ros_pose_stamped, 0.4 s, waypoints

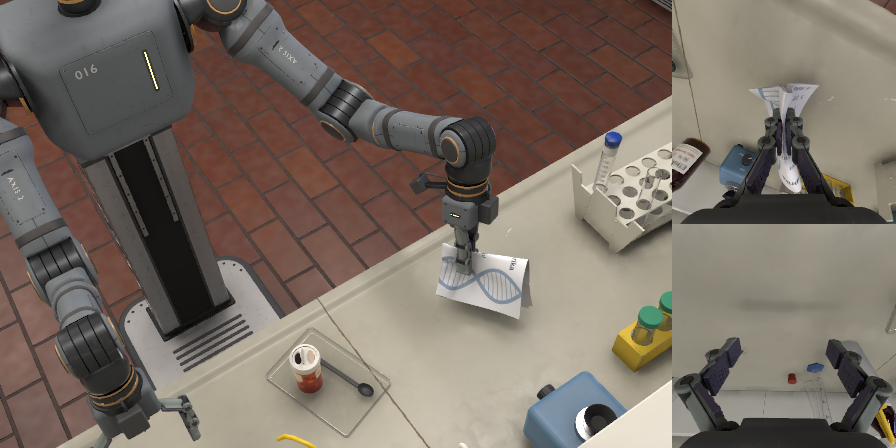R 642 -217 1017, 27 0 -96, 0 100 0, 106. L 609 353 983, 23 -13 -96, -38 90 -22, 2. Camera 1173 -160 2029, -56 28 -78, 53 84 -8
right_pose: {position: {x: 0.6420, y: -0.2168, z: 1.0167}, orientation: {x: 0.000, y: 0.990, z: -0.002, w: 0.138}}
right_gripper: {position: 0.1059}
left_pose: {position: {x: 0.6093, y: 0.3525, z: 0.9832}, orientation: {x: -0.205, y: 0.970, z: -0.090, w: 0.100}}
left_gripper: {position: 0.0018}

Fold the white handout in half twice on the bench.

right_pose: {position: {x: 0.6420, y: -0.2169, z: 1.0165}, orientation: {x: 0.000, y: 0.990, z: -0.002, w: 0.138}}
right_gripper: {position: 0.1060}
left_pose: {position: {x: 0.6165, y: 0.3598, z: 0.9807}, orientation: {x: -0.169, y: 0.981, z: 0.040, w: 0.082}}
left_gripper: {position: 0.0000}
